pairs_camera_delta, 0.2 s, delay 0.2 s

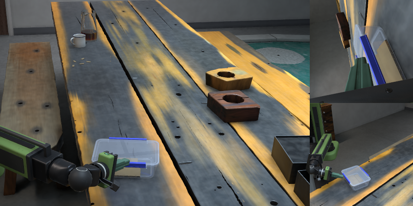R -106 211 1557, 47 -9 88, -18 97 19, 0. Camera 969, 4 -90 -43

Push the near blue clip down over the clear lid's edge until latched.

position x=-8 y=-27 z=-31 rotation rx=+7.1 ry=+3.8 rz=-3.2 grip=+27
